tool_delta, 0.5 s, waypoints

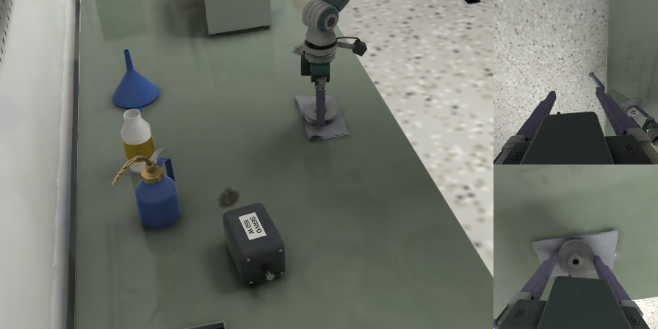R 99 877 1243, 0 100 0, 10 0 99, 70. L 471 603 1016, 0 100 0, -98 0 -18, 80. Camera 897, -5 63 77, 100 7 0

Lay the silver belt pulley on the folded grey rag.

R500500491500500500510 L500500500
